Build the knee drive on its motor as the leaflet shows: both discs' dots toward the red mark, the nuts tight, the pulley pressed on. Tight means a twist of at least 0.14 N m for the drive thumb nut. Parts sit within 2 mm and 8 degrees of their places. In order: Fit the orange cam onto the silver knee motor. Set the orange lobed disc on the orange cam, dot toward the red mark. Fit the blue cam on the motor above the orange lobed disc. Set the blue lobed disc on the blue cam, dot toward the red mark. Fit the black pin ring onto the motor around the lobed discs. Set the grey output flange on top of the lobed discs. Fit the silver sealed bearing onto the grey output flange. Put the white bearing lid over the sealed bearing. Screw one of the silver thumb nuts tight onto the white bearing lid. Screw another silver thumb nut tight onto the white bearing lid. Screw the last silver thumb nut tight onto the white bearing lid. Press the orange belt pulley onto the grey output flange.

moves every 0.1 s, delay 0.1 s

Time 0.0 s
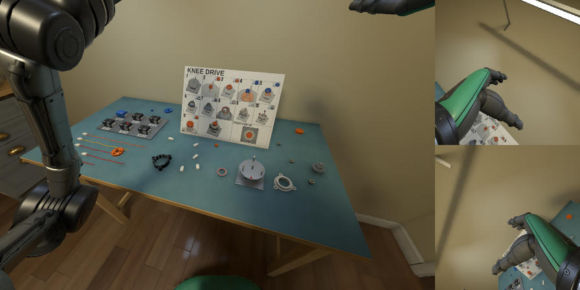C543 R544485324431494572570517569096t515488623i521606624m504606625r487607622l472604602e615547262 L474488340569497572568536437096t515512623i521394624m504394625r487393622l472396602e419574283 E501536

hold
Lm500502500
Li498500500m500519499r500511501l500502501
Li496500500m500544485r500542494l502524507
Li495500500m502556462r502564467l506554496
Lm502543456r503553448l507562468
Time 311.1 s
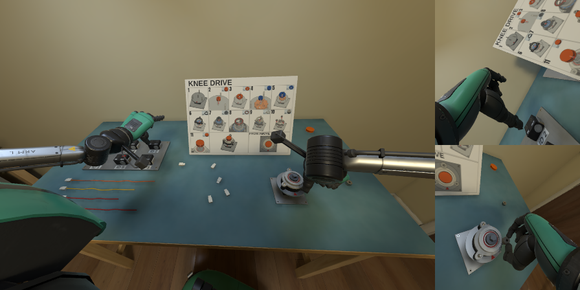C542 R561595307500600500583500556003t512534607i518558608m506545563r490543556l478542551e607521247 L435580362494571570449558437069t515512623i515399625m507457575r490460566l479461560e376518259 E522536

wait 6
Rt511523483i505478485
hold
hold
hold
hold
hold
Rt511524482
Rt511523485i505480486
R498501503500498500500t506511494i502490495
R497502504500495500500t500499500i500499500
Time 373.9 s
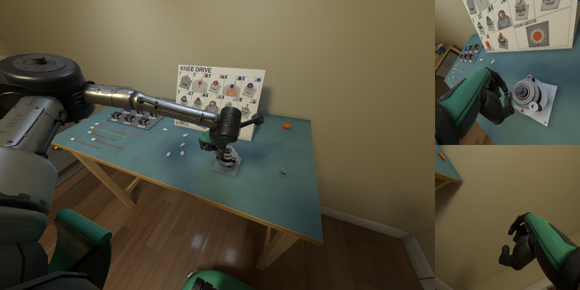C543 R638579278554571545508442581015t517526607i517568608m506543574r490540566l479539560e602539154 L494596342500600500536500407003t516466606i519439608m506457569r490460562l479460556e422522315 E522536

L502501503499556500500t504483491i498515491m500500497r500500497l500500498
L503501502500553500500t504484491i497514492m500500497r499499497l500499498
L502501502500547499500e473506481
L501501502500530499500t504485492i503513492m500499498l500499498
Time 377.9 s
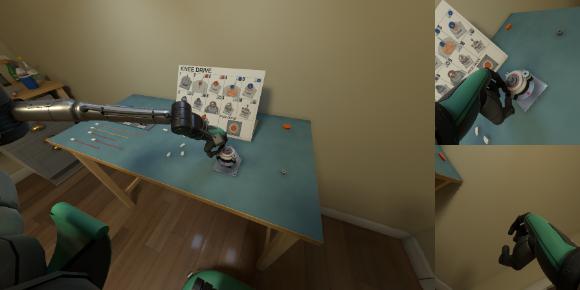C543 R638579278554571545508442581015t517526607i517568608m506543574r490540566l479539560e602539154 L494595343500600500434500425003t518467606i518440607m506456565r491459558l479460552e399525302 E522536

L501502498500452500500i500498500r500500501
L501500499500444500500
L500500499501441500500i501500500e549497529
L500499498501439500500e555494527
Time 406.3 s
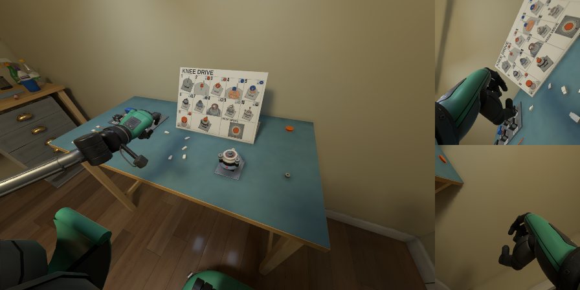C542 R638580278554571545508442581015t517526607i517568608m506543574r490540566l479539560e601539155 L435577362493571570448558437009t518470607i518436608m506456574r490460566l478461559e373547248 E522536

B529552500
B530554500
B530553501
L500500500 B528549501
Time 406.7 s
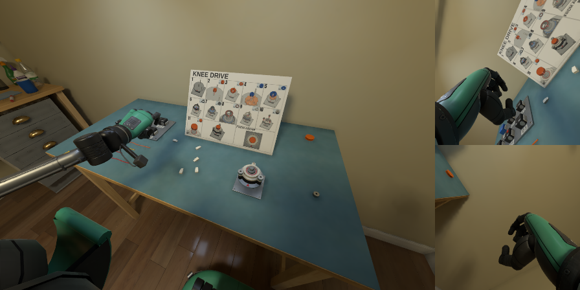C543 R638579278554571545508442581015t517526607i517568608m506543574r490540566l479539560e602539154 L435578361493571570449558436009t518470607i518436608m506456574r490460566l478461559e374547246 E522536

B524543500
B518533500
B512521500
B505509500
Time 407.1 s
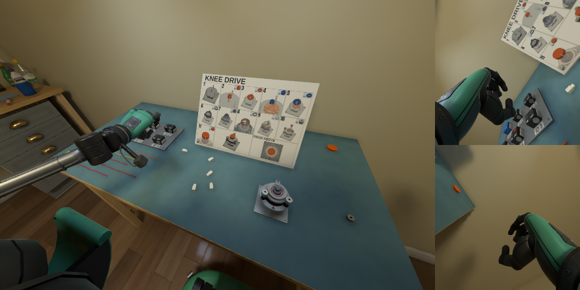C543 R638579278555571545508443581015t517526607i517568608m506543574r490540566l479539560e603539153 L435579361493571570449558436009t518470607i518436608m506456574r490460566l478461559e375547245 E522536

hold
hold
hold
hold
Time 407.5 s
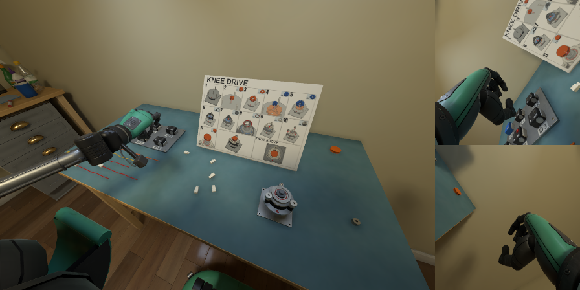C542 R638579278554571545508442581015t517526607i517568608m506543574r490540566l479539560e602539155 L435578362493571570449558437009t518470607i518436608m506456574r490460566l478461559e374547247 E522536

hold
hold
hold
R491501510495496500500
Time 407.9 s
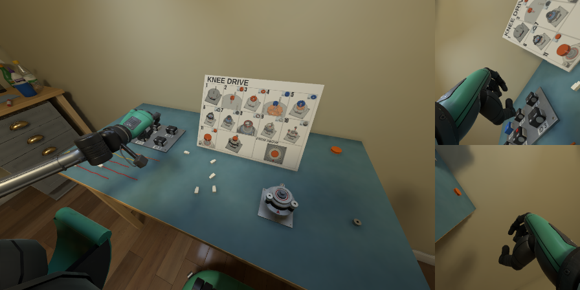C543 R638579278555571545508442581015t517526607i517568608m506543574r490540566l479539560e602539154 L435578361493571570449558436009t518470607i518436608m506456574r490460566l478461559e374547246 E522536

R480503521490492501500
R475505523484487502500
R475505518481484503500
R474505514481481503500
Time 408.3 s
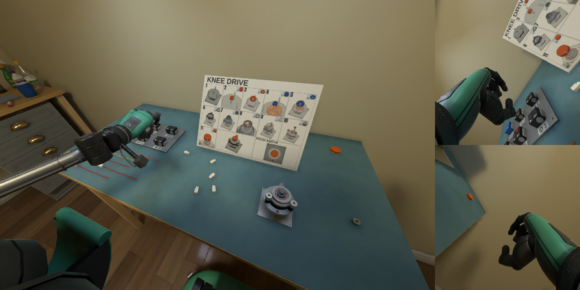C543 R631581284549577540500454589015t517526607i517568608m506543574r490540566l479539560e608534161 L435578361493571570449558436009t518470607i518436608m506456574r490460566l478461559e374547246 E522536

R474505510482480504500e511482521
R475506508483480505500e511488523
R474508508482479506500
R471509508481474508500
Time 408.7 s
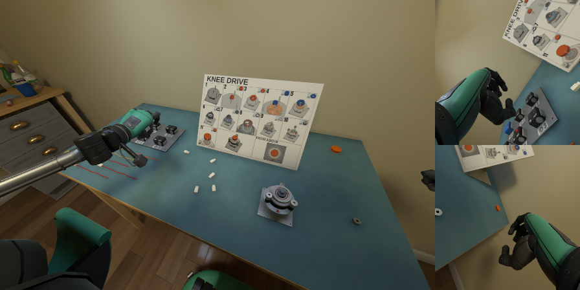C543 R622583289537588531479475595015t517526607i517568608m506543574r490540566l479539560e613526170 L435577361493571570449558436009t518470607i518436608m506456574r490460566l478461559e374547246 E522536

R464515505480469511500
R459519502482466513500
R458525499484467513500
R461530494487474511500
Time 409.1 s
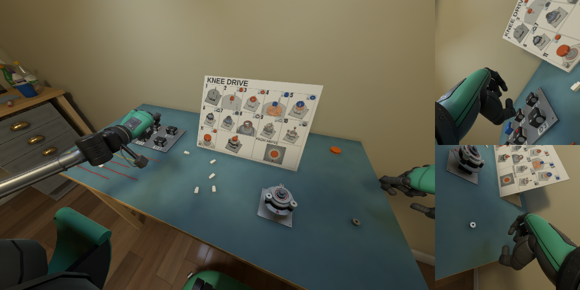C542 R605591291513598514440496580015t517526607i517568608m506543574r490540566l479539560e619536184 L435578362493571570449558436009t518470607i518436608m506456574r490460566l478461559e374547247 E522536

R466530491491482508500
R476524491496491505500
R486516493499496502500
R494508495
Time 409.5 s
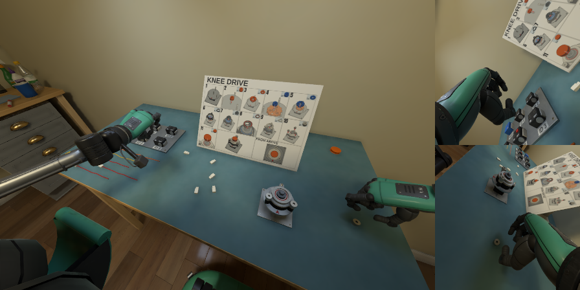C542 R591603288498600502420497560015t517526607i517568608m506543574r490540566l479539560e621544193 L435578361493571570449558436009t518470607i518436608m506456574r490460566l478461559e374547246 E522536

hold
hold
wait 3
R500499501
hold
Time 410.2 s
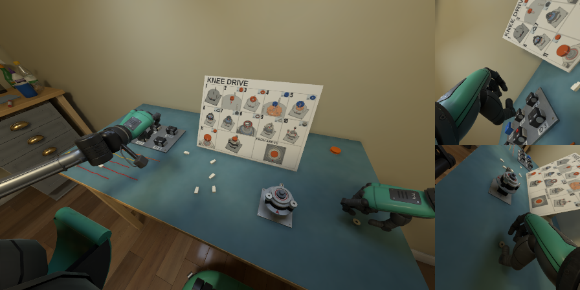C542 R589605287498600502420497559015t517526607i517568608m506543574r490540566l479539560e621544193 L435578362493571570449558436009t518470607i518436608m506456574r490460566l478461559e374547247 E522536

hold
hold
R500501500
R501503500
R501505501
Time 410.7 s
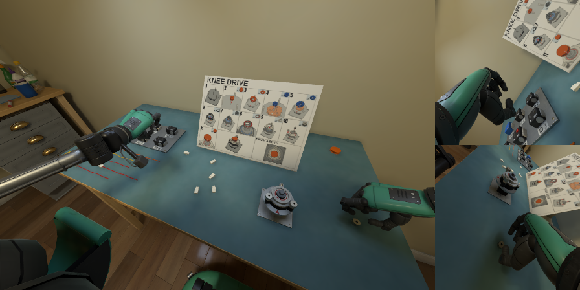C542 R589605287498600502420497559015t517526607i517568608m506543574r490540566l479539560e621544193 L435578362493571570449558436009t518470607i518436608m506456574r490460566l478461559e374547247 E522536

R501505501
R501505501
R501505501
R501505500499500500500
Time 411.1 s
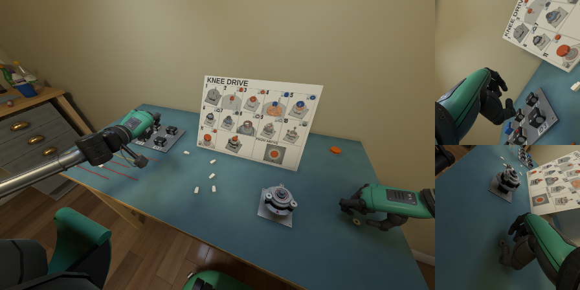C542 R590607288498600502420497559015t517526607i517568608m506543574r490540566l479539560e621545193 L435578362493571570449558436009t518470607i518436608m506456574r490460566l478461559e374547247 E522536

R501505500
R500505500
R500505500
R500505500
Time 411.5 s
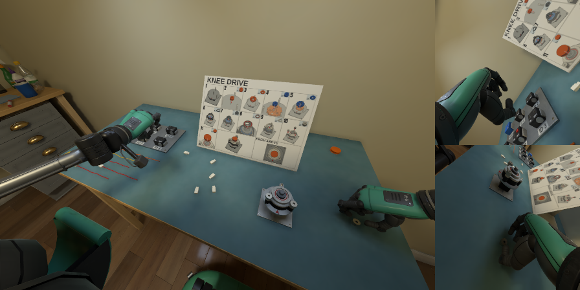C542 R590609288498600501420498559015t517526607i517568608m506543574r490540566l479539560e621546194 L435578362493571570449558436009t518470607i518436608m506456574r490460566l478461559e374547247 E522536

R500505500
R500505500
R500505500
R500505500
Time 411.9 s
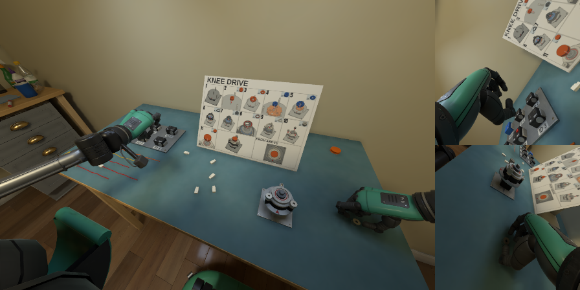C542 R590612288498600501420498559015t517526607i517568608m506543574r490540566l479539560e621547195 L435578362493571570449558436009t518470607i518436608m506456574r490460566l478461559e374547247 E522536

R500505500
R500505500
R500505500
R500500500
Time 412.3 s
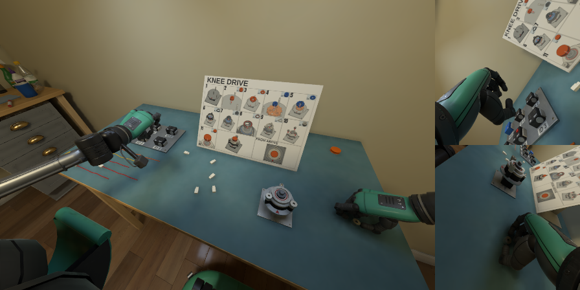C542 R590614288498600501420498559015t517526607i517568608m506543574r490540566l479539560e621547195 L435578362493571570449558436009t518470607i518436608m506456574r490460566l478461559e374547247 E522536

hold
hold
hold
Rt500499500
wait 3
R499500499501501500500t500501500i500499500
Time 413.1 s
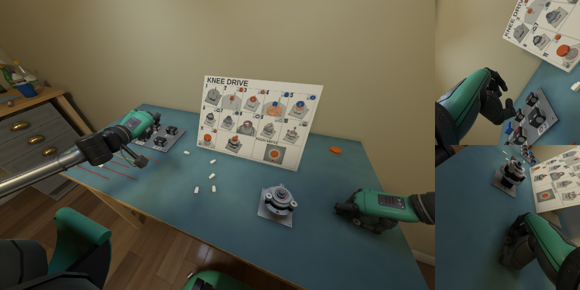C542 R590614288498600501420498559015t517526606i517568608m506543574r490540566l479539560e621547195 L435578362493571570449558436009t518470607i518436608m506456574r490460566l478461559e374547247 E522536

Rt501505500i501495500
R500501499
Ri501495500
Ri500495500
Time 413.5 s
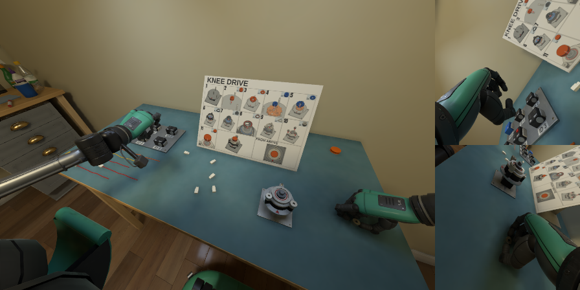C542 R590614288498600502420497560010t517529606i518564608m506543574r490540566l479539560e620547194 L435578362493571570449558436009t518470607i518436608m506456574r490460566l478461559e374547247 E522536

Ri500495500
Rt500502500i500495500
Rt500503500i501495500
Rt500501500i500499500
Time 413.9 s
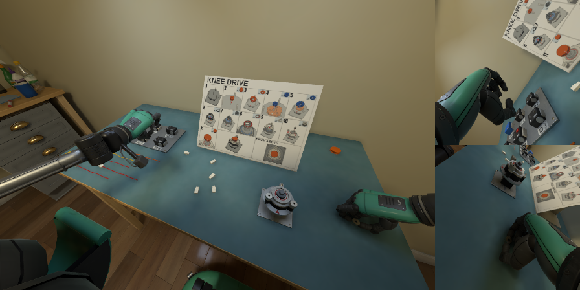C542 R590614288498600502420497560006t518531606i518559608m506543574r490540566l479539560e621547194 L435578362493571570449558436009t518470607i518436608m506456574r490460566l478461559e374547247 E522536

Rt500503499i500498499m500500498r500500498l500500498
Rt501505497i501496497m500500497r500500497
Rm500500497l501500497
Rt500505498i501494497m500500497r500500497
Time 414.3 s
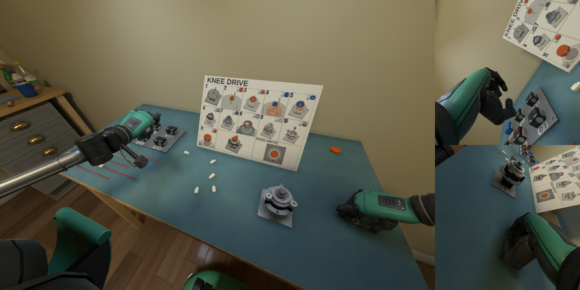C542 R590614288498600502420497560004t518532606i518559608m507543572r490540565l479540558e620547194 L435578362493571570449558436009t518470607i518436608m506456574r490460566l478461559e374547247 E522536

Ri501494498m500500497r500500497l501500498
Rm500500497r500500497l500500498
hold
R499493500m500500497r500500497l500500498
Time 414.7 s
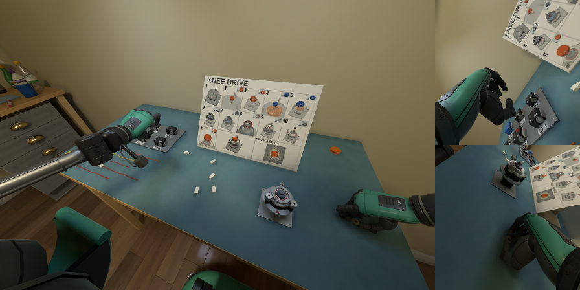C542 R590614288498600502420497560003t518533606i519559608m507543568r490540561l479540555e621547194 L435578362493571570449558436009t518470607i518436608m506456574r490460566l478461559e374547247 E522536

R497483501500499500500
R489471505500496500500i501493497m500500497r500501497l500501498
R478462509500492500500
R468462514500487500500m500501498l500501498
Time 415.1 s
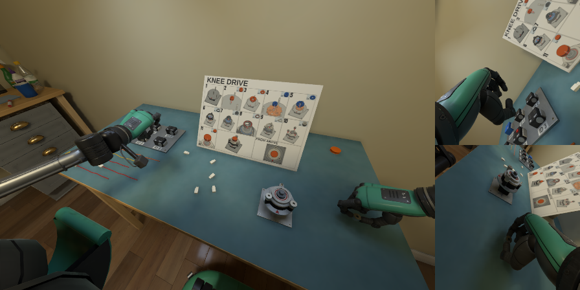C542 R586605289498600502418497557003t518533606i519559608m507544565r491540558l479540553e621546195 L435578362493571570449558436009t518470607i518436608m506456574r490460566l478461559e374547247 E522536

R461468517500482500500
R457476520499479500500m500501498r499501499l500501498
R455481521499477500500e492514554
R453487521500476500500e487511557
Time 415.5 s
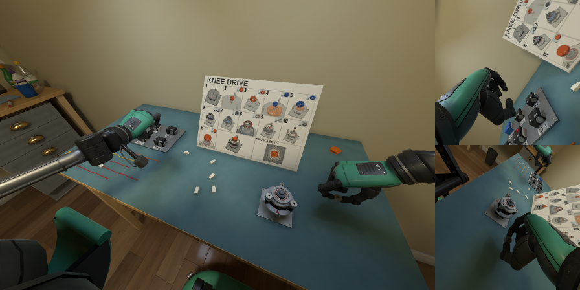C542 R570593297498600501406497533004t518533606i519559608m507545563r490541557l478541551e620551209 L435578362493571570449558436009t518470607i518436608m506456574r490460566l478461559e374547247 E522536

R452491521500476500500r500502499
R453497520500478501500
R456503519500480501500
R466507514500486500500
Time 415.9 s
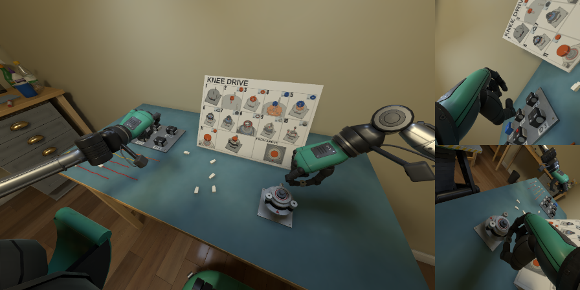C542 R550590305497600499400497499004t518533606i519559608m507545563r490543556l478542551e613556233 L435578361493571570449558436009t518470607i518436608m506456574r490460566l478461559e374547246 E522536

R478508509501492500500
R490506504
R497503501
hold
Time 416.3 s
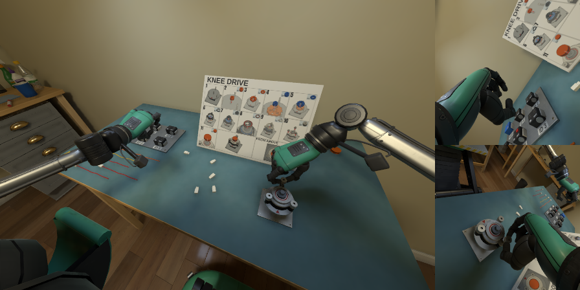C542 R542593309497600500401497489004t518533606i519559608m507545563r490543556l478542551e606558244 L435578361493571570449558436009t518470607i518436608m506456574r490460566l478461559e374547246 E522536

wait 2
R500501500
R501502500
R502503500
R502503500
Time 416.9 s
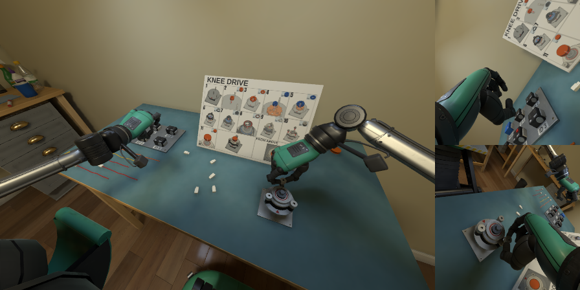C542 R542593309497600500401497489004t518533606i519559608m507545563r490543556l478542551e606559244 L435578361493571570449558436009t518470607i518436608m506456574r490460566l478461559e374547246 E522536

R501503500
R500503500
R499503500
R499502500
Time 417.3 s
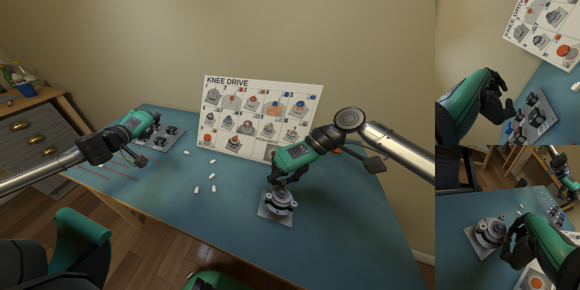C542 R542595309497600500401497489004t518533606i519559608m507545563r490543556l478542551e606559243 L435578361493571570449558436009t518470607i518436608m506456574r490460566l478461559e374547246 E522536

R500502500
R500503500
R500504500
R500503500
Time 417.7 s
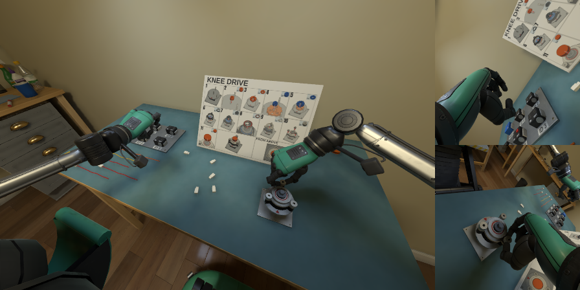C542 R542596309497600500401497489004t518533606i519559608m507545563r490543556l478542551e606560243 L435578361493571570449558436009t518470607i518436608m506456574r490460566l478461559e374547246 E522536

R500503500
hold
Rt501504498
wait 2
R500502500499513498500t501507497i502490495m500500501e507496492
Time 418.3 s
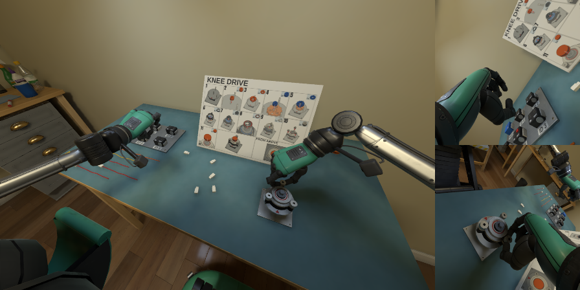C542 R542597310497600500401497489004t518533606i519559608m507545563r490543556l478542551e606560243 L435578362493571570449558436009t518470607i518436608m506456574r490460566l478461559e374547247 E522536

R500501500499530497500t501509496i502489494
R500501499500541497500
R500501499500545498500
R500502499500545499500m500500499
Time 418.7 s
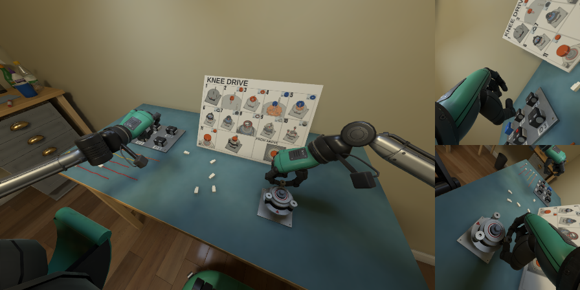C542 R542597310500600500403500525004t518533606i519558607m507545563r490543556l478542551e610558237 L435578362493571570449558436009t518470607i518436608m506456574r490460566l478461559e374547247 E522536

R500501499501544500500i501491496
R500501500501533500500t500504498i500496498
R499501500500517500500t500499500i500500501m500500501
R499500500500505500500i500501500m500500501
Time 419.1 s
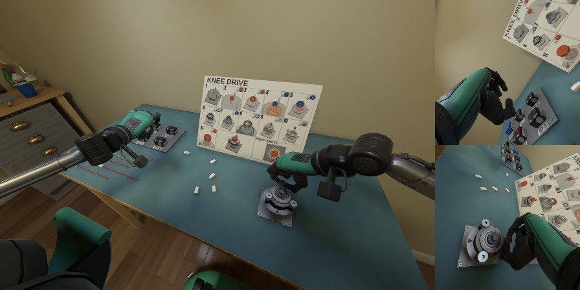C542 R543597310500600500435500576004t518533606i519558607m507545563r490543556l478542551e614557229 L435578362493571570449558437009t518470607i518436608m506456574r490460566l478461559e374547247 E522536

R499499500500499500500t500498500i500501500
R499498500500483500500t500498500i500502500
R498497500500462500500i500501500
R498497501500448500500t501499499
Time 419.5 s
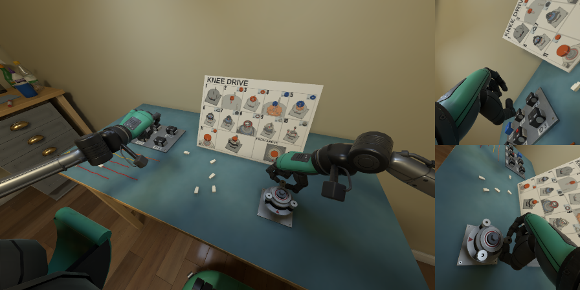C542 R543596309501600500424500565008t518530607i519561608m507545563r490543556l478542551e614557229 L435578362493571570449558436009t518470607i518436608m506456574r490460566l478461559e374547247 E522536

R499497501500443501500
R499498500499441501500
R498499500499440501500t500501500i500501500m500500502r500499501l500499501e472497543
R498499500499452501500t499504501i499500500m500499511r500497510l501497509
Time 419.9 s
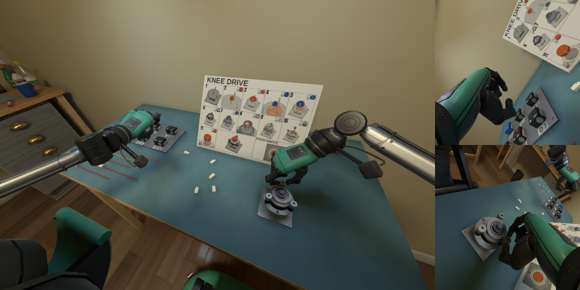C542 R542595309500600500401500488008t518530606i519561608m507545564r490543556l478542551e607558242 L435578361493571570449558436009t518470607i518436608m506456574r490460566l478461559e374547246 E522536

R499499500500475500500
R501500499500504499500t499501500
R502500499500533499500t500502498i501497499m500500501r500500502l500501501
R501500499500551499500t500506497i501493497m500500497r500501498l500501498e526501463
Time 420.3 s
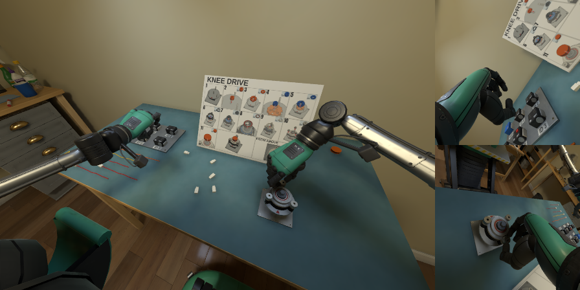C543 R542595309500600500405500468006t517532607i518561608m507543574r490540566l479539559e602557250 L435578361493571570449558436009t518470607i518436608m506456574r490460566l478461559e374547246 E522536

R501500499500557500500t501510495i502490495r500500497l501500497
R501499499500557500500m500500497r500500497l501500497
R501500499500556500500t503511495i502491496m500500497r500500497
R500500498501556500500m500500497r500500497l500500498e509507476
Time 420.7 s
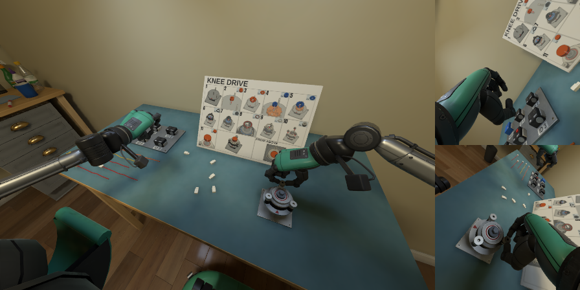C542 R543596310501600499411501546004t516533606i518559607m507543570r490540563l479539556e611557235 L435579362493571570449558436009t518470607i518436608m506456574r490460566l478461559e374547247 E522536

R500500498501556500500m500500497r500500497l500500498e499520485
R499499499501547500500i501490495m500500497r500500497l500500498
R498499500501526500500
Rm500500497r500501497l500501498
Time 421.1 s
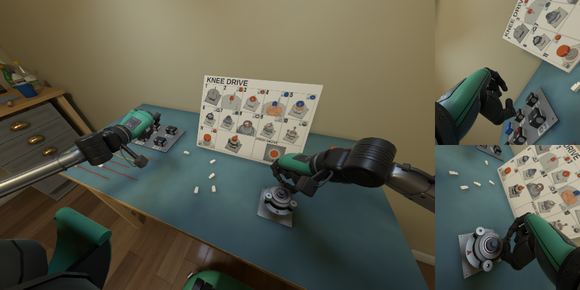C542 R543595309500600499458501591004t516533606i519559607m507544567r490540560l479539554e612562228 L435578362493571570449558436009t518470607i518436608m506456574r490460566l478461559e374547246 E522536

hold
Rt503509496i502492496m500501498
R498499500500501500500t502505498i501495498
R498499500500502500500t500501500i500499500m500500501r500500501l500499501
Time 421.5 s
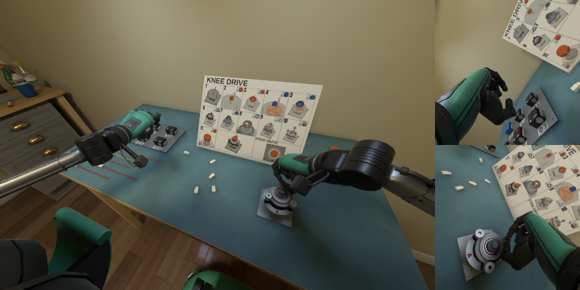C542 R543595309500600500465500594004t517533606i518559608m507544564r490541557l479540552e612562228 L435578362493571570449558436009t518470607i518436608m506456574r490460566l478461559e374547247 E522536

R497499500500492500500t500499500i500501500
R497499500500470500500t500498500i500502500
R497500501500452500500t501498499i500502499
R498499502500445500500
